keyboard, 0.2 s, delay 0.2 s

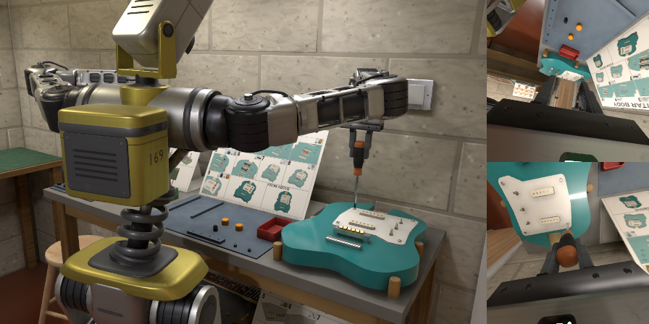R 335 279 1156, 0 100 0, -86 0 51, 29. L -137 238 1172, 67 70 -25, 35 0 94, 46. Base. Camera 503, 0 26 97, 100 -1 0

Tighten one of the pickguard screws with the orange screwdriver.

R> a1 e23 x29
